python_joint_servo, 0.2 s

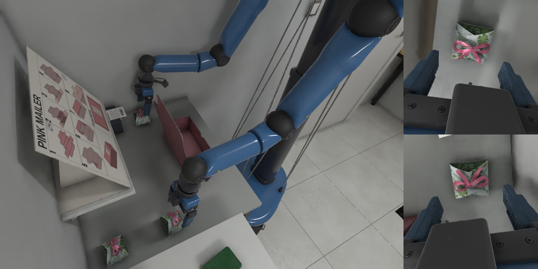R joints 9 17 78 1 -85 -8, 574 -293 90, 17 -1 -98, -3 -100 1, 94. L joints 4 25 66 0 -79 0, 627 253 85, 20 2 -98, 7 -100 0, 93. Torso joints 788. Base. Camera 772 572 875, -35 -56 -75, -89 45 8
right.servo_j([0.162, 0.300, 1.365, 0.017, -1.492, -0.133])
right.gripper.move(0.094)
left.servo_j([0.066, 0.432, 1.144, -0.006, -1.370, 0.006])
left.gripper.move(0.093)
torso.move(0.788)
base.move(0.000, 0.000, 0.000)

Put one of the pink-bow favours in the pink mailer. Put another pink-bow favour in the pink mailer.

right.servo_j([0.158, 0.318, 1.253, 0.012, -1.396, -0.104])
left.servo_j([0.067, 0.471, 1.008, -0.007, -1.271, 0.015])
